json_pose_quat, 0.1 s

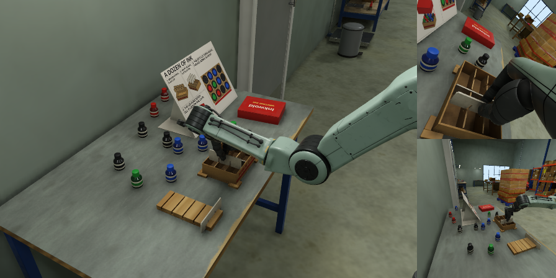R 616 268 85, 6 -8 -100, 56 -82 10, 0, tips 19 47 148, 22 63 150, 8 54 76, -14 52 68. Base. Camera -359 581 842, 80 -21 -56, -26 -97 -1
{"arm": {"position": [0.616, 0.268, 0.085], "rotation": [0.046, 0.955, 0.294, 0.017], "gripper": 0.000, "thumb": [0.019, 0.047, 0.148], "index": [0.022, 0.063, 0.150], "middle": [0.008, 0.054, 0.076], "ring": [-0.014, 0.052, 0.068]}, "base": [0.000, 0.000, 0.000]}

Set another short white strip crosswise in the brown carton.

{"arm": {"position": [0.616, 0.268, 0.070], "rotation": [0.046, 0.954, 0.294, 0.017], "thumb": [0.022, 0.063, 0.143], "index": [0.025, 0.048, 0.144], "middle": [0.008, 0.053, 0.076]}}
